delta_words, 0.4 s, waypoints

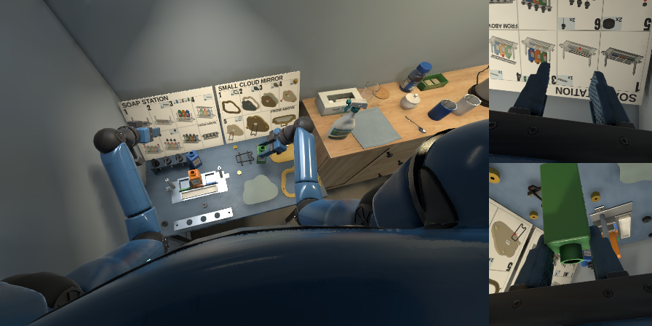R 76 759 448, -63 78 1, -2 1 -100, 44. L -367 626 455, 4 72 69, -100 0 5, 48. Base. Camera 902, 0 89 45, 100 0 0

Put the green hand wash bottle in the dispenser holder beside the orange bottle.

R left 123 up 74 near 29 tipaway 1 ccw 2 tipright 1 close 11 L left 1 B500500500
